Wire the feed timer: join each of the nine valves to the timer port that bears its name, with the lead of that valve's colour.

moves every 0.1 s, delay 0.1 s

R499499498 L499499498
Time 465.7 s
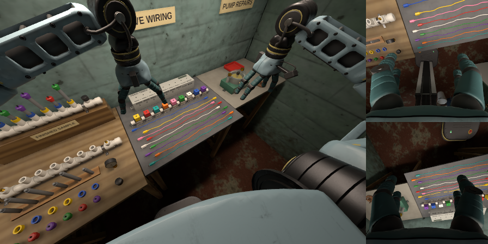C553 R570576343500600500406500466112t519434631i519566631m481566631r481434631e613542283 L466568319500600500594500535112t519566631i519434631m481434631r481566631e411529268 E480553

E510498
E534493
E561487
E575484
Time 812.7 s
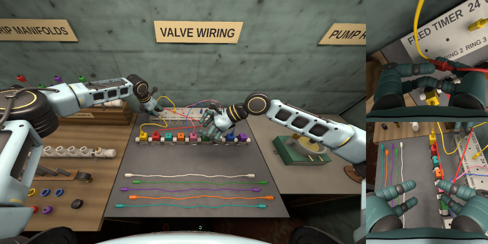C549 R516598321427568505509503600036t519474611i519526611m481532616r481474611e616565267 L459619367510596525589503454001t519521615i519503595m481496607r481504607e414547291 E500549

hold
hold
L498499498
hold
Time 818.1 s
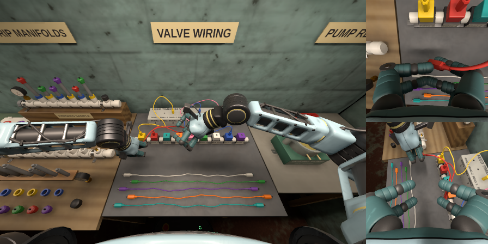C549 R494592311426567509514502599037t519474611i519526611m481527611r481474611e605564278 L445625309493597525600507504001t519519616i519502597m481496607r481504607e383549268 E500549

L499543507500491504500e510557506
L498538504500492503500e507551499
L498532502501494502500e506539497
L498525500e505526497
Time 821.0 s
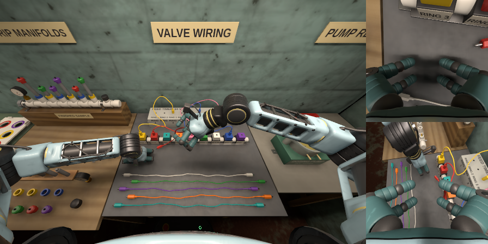C549 R494592311426567509514502599037t519474611i519526611m481526610r481474611e605564278 L445645312485596523598512516038t519527611i519473612m481473612r481527611e387569269 E500549

L501499487r500508503e498511491
L501499485500500501500e498511491
L502498485r500506502e498511491
L502494486e498508492
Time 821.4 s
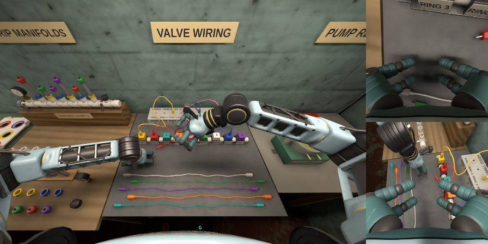C549 R494592311426567509514502599037t519474611i519526611m481526610r481474611e605564278 L445644308484596523598512516038t519527611i519473612m481473612r481530614e386572266 E500549

L502490488e497505493
L501487490r500501499e497502494
L501487493r500498498e498500497
L500490494r500497498e498500497
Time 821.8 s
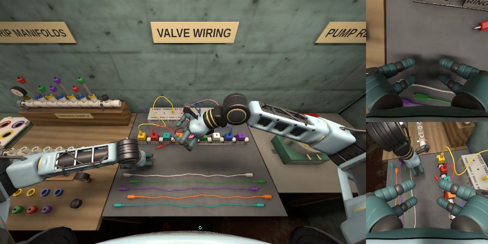C549 R494592311426567509514502599037t519474611i519526611m481526610r481474611e605564278 L446641304484596523598512516038t519527611i519473612m481473612r481530614e385574263 E500549

Lr500498498
L500497498
Lr500499499
hold
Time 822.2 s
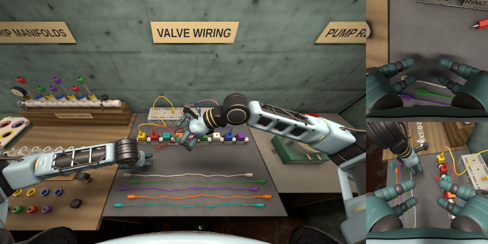C549 R494592311426567509514502599037t519474611i519526611m481526610r481474611e605564278 L446640304484596523598513516038t519527611i519473612m481473612r481528612e385574263 E500549

hold
L505498502499502499500t500498499i500502499m500502499r500498499
L510495504497503498500t500496498i500505498m500505498r500495498
L518492509495505497500t500499500i500500499m500500499r500500499
L524489513493507496500t500501501m500499500r500501500
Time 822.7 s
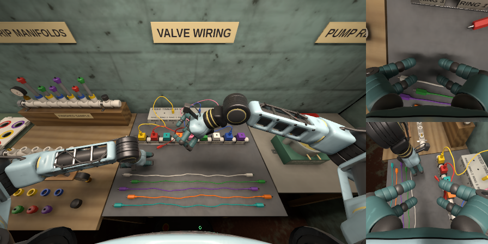C549 R494592311426567509514502599037t519474611i519526611m481526610r481474611e605564278 L448638305486597521599511513033t519525610i519476611m481475611r481525611e386574265 E500549

L529489517492508495500t500502501
L531489520492509494500
L530493521492509494500
L528496522492508494500
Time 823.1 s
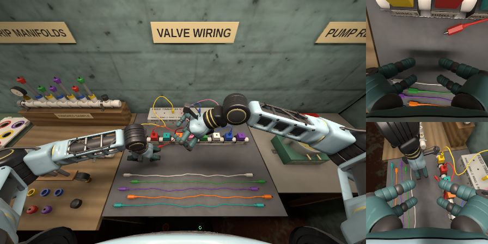C549 R494592311426567509514502599037t519474611i519526611m481526610r481474611e605564278 L458635311493599513600506503037t519527611i519473611m481473611r481527611e392575272 E500549

L526499522493507495500
L523500521494506496500
L518501517495505497500
L513500512497504497500
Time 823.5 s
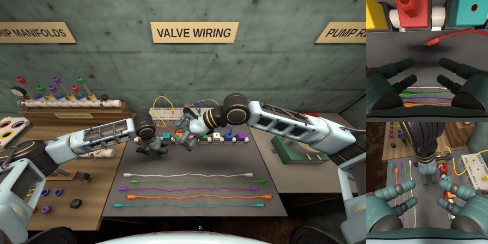C549 R494592311426567509514502599037t519474611i519526611m481526610r481474611e605564278 L465636318499600505600502495037t519527611i519473611m481473611r481527611e399577278 E500549

L508500507
hold
hold
hold
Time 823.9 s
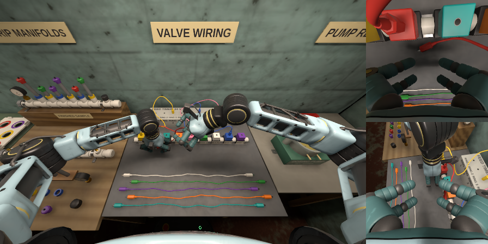C549 R494592311426567509514502599037t519474611i519526611m481526610r481474611e605564278 L467636320500600504600500493037t519527611i519473611m481473611r481527611e401577280 E500549

hold
L500503500e501498502
L499508502500501500500
L499514504
L499519505
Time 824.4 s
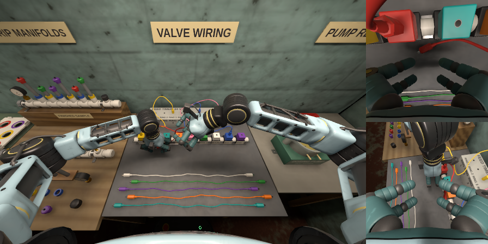C549 R494592311426567509514502599037t519474611i519526611m481526610r481474611e605564278 L467638321500600503600500492037t519527611i519473611m481473611r481527611e401577280 E500549

L500520505500501500500
L500519505
L499517504
L499515502
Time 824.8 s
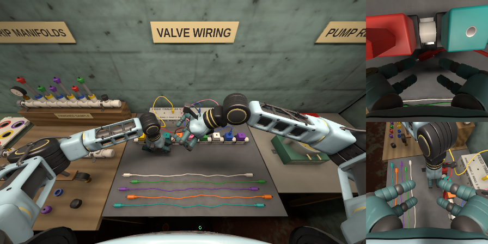C549 R494592311426567509514502599037t519474611i519526611m481526610r481474611e605564278 L467644323500600503600500492037t519527611i519473611m481473611r481527611e403579280 E500549

L499512501
L500509500
hold
hold
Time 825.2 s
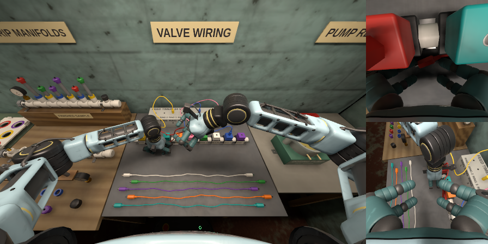C549 R494592311426567509514502599037t519474611i519526611m481526610r481474611e605564278 L467647323500600503600500491037t519527611i519473611m481473611r481527611e404580280 E500549

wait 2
Lt500498498i500503498m500503498r500497498
hold
Lt500497498i500503498m500504498r500496498
Lt500496499i500504499m500505500r500495500
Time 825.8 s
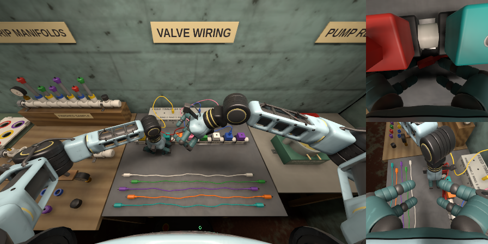C549 R494592311426567509514502599037t519474611i519526611m481526610r481474611e605564278 L467647323500600503600500491033t519525610i519475610m481476609r481524609e404580280 E500549

Lt500495500i500505500m500505500r500495500
Lt500495500i500505500m500505500r500495500
Lt500495500i500502500m500505500r500495500
Lt500501499i500499499m500505500r500495500
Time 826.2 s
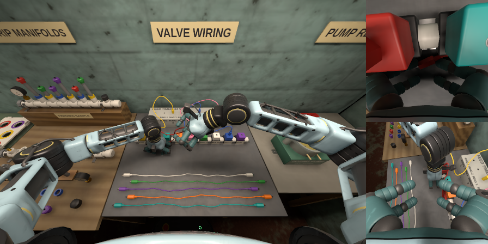C549 R494592311426567509514502599037t519474611i519526611m481526610r481474611e605564278 L467648323500600503600500492025t519520610i519479610m481481609r481519609e404580280 E500549

Lt500501499m500505500r500495500
Lm500505500r500495500
Lm500505500r500495500
Lm500505500r500495500
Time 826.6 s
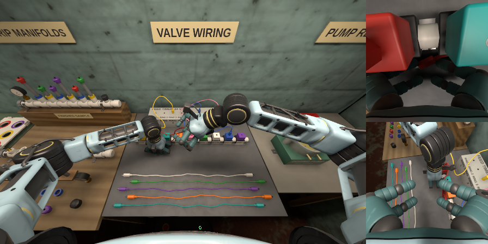C549 R494592311426567509514502599037t519474611i519526611m481526610r481474611e605564278 L467648323500600503600500492027t519521609i519478609m481487609r481513609e404580280 E500549

Lm500505500r500495500
Lm500505500r500495500
Lm500505500r500495500
Lm500505500r500495500
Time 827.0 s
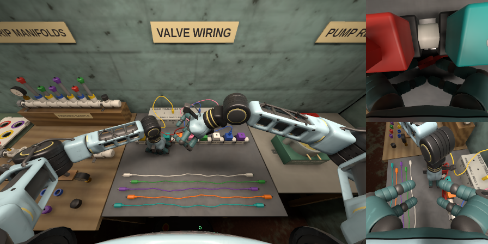C549 R494592311426567509514502599037t519474611i519526611m481526610r481474611e605564278 L467648323500600503600500492028t519521609i519478609m481492609r481508609e404580280 E500549

Lt500498499i500502499m500501499r500499499
Lt500497498i500505498m500502497r500498497
Lt500495497i500508496m500505495r500495495
Lt500496498i500507497
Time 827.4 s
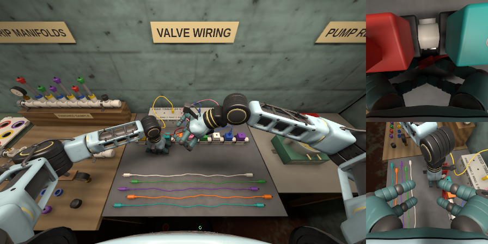C549 R494592311426567509514502599037t519474611i519526611m481526610r481474611e605564278 L467648323500600503600500492025t519520608i519479608m481494608r481507608e404580280 E500549

hold
Lt500498501i500501501m500503499r500497499
Lt500500501i500498502m500502500r500498500
Li500499502
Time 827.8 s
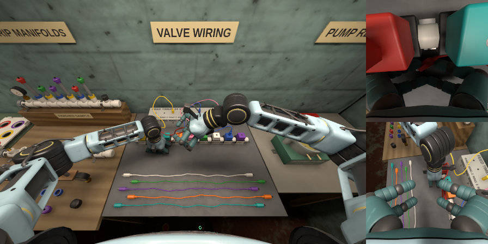C549 R494592311426567509514502599037t519474611i519526611m481526610r481474611e605564278 L467648323500600504600500492018t519518608i519483607m481494608r481506608e404580280 E500549

Lt500499500i500500501m500503499r500497499
Lt500498499i500501500m500504498r500496498
R500500499t500495504i500506504m500506505r500494504 Lt500497499i500502499m500505497r500495497
R501504498500500498500t500485516i500517519m500517520r500483519 L498500498i500503499m500505496r500495496
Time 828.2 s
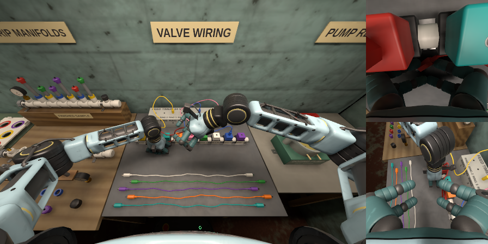C549 R494592311426567509514502599038t519473611i519527612m481527611r481473612e605564278 L467647323500600504600500491018t519517608i519482607m481494609r481506609e404580280 E500549

R502509497500500495500t500486519i500514519m500514519r500486519 L497500495t500497499m500506496r500494496
R503516496499501492500t500491514i500511514m500511514r500489514 L495500492t500498499m500505496r500495496
R504522495499501489500t500495507i500505506m500506506r500495506 L494499489i500503499
R505526494498501488500t500497502r500497502 L492499487m500506496r500494496
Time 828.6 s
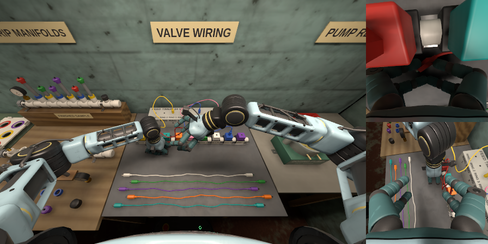C549 R495596310431572509515502599068t519458630i519543630m481542630r481458630e604564279 L466647321500600504600500491016t519516608i519483607m481494609r481506609e402580279 E500549

R506528493498501487500m500502501 L491499487t500497499i500504499m500507496r500493496
R506528493498501486500e492498508 L489499486500501500500i500504499
R506528493499501486500 L487499486500502500500i500503499
R506529493499501486500 L484500486500503500500t500498499m500508495r500492495
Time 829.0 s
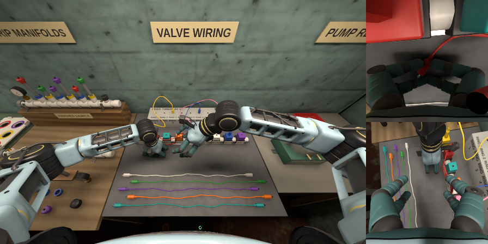C549 R497606308443581508516501599072t519456631i519544631m481544631r481456631e601564281 L463647317500600504600500490010t519513607i519487606m481494609r481506609e398580276 E500549

R506529493499501486500 L482500486500504500500
R506529493498501486500 L481500485500505500500t500498500
R506527494498501486500 L481500485500505499500i500502499
R505524494499500488500 L481500484500504499500m500509495r500491495
